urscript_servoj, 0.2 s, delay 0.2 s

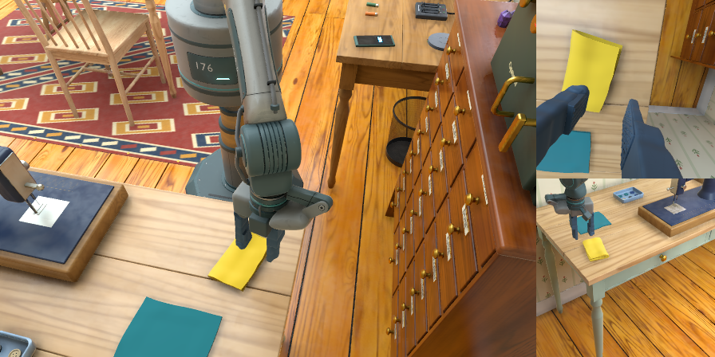R joints -25 66 60 -3 49 39, 706 300 851, 9 0 -100, 22 98 2, 45. Torso joints 236. Camera 1057 396 1476, -63 -17 -76, -23 97 -2
servoj([-0.4307, 1.1532, 1.0482, -0.0499, 0.8485, 0.6840])
rq_move(129)
set_torso([0.236])

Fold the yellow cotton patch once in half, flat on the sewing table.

servoj([-0.4238, 1.0781, 1.0847, -0.0261, 0.8759, 0.6641])
